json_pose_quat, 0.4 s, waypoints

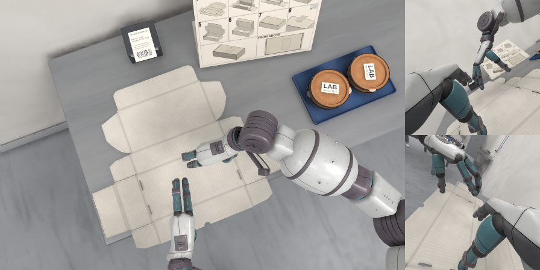R 793 -56 113, 1 0 -100, 14 99 0, 119, tips 21 -14 152, 30 130 154, 6 130 155. L 692 66 131, 60 -15 -79, -77 18 -62, 119, tips 21 14 152, 30 -130 154, 6 -130 154. Base. Camera 706 6 1079, 17 -6 -98, -33 -94 0
{"right": {"position": [0.793, -0.056, 0.113], "rotation": [0.005, 0.071, 0.997, -0.001], "gripper": 0.119, "thumb": [0.021, -0.014, 0.152], "index": [0.030, 0.130, 0.154], "middle": [0.006, 0.130, 0.155]}, "left": {"position": [0.692, 0.066, 0.131], "rotation": [0.199, -0.587, 0.741, -0.260], "gripper": 0.119, "thumb": [0.021, 0.014, 0.152], "index": [0.030, -0.130, 0.154], "middle": [0.006, -0.130, 0.154]}, "base": [0.000, 0.000, 0.000]}

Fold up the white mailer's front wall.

{"right": {"position": [0.789, -0.054, 0.071], "gripper": 0.104, "thumb": [0.021, -0.004, 0.153], "index": [0.030, 0.118, 0.155], "middle": [0.006, 0.119, 0.154]}, "left": {"position": [0.613, 0.066, 0.098], "rotation": [0.217, -0.583, 0.733, -0.276], "gripper": 0.103, "thumb": [0.022, 0.002, 0.153], "index": [0.030, -0.118, 0.155], "middle": [0.006, -0.119, 0.154]}}
